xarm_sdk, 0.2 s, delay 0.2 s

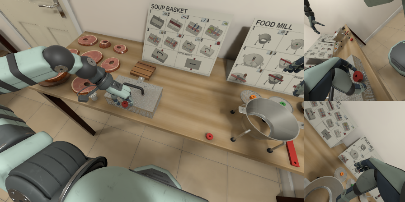R 501 -286 258, 0 0 -100, 100 0 0, 81, tips 13 -10 103, 18 89 104, 3 89 105, -11 90 102. L 352 224 87, -1 0 -100, -23 97 0, 26, tips 13 -13 104, 13 -66 106, 5 -36 60, -9 -34 52. Base. Head 19 56. Camera 120 24 539, 52 18 -83, 33 -95 0
right.set_servo_cartesian([501.2, -286.2, 257.9, -179.9, 0.0, 90.0])
right.set_gripper_position(850)
right.move_thumb(12.6, -10.3, 103.3)
right.move_index(17.7, 89.0, 104.3)
right.move_middle(3.3, 89.5, 105.3)
right.move_ring(-10.5, 89.9, 102.2)
left.set_servo_cartesian([351.5, 223.7, 87.1, -180.0, -0.3, -166.8])
left.set_gripper_position(275)
left.move_thumb(12.6, -12.5, 104.5)
left.move_index(12.7, -66.3, 105.6)
left.move_middle(5.5, -36.1, 59.9)
left.move_ring(-8.6, -34.2, 52.1)
base.move(0.0, 0.0, 0.0)
head.move(19.0, 56.4)

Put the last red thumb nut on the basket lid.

right.set_servo_cartesian([501.2, -286.3, 257.8, -179.9, 0.1, 90.0])
right.move_thumb(12.5, -10.2, 103.3)
left.set_servo_cartesian([351.7, 223.7, 91.5, -180.0, -0.3, -166.8])
left.set_gripper_position(279)
left.move_thumb(12.7, -12.2, 104.5)
left.move_index(12.3, -66.1, 105.6)
left.move_middle(5.5, -36.2, 61.3)
left.move_ring(-8.6, -33.7, 54.7)
base.move(0.1, 0.0, 0.0)
head.move(19.1, 56.5)
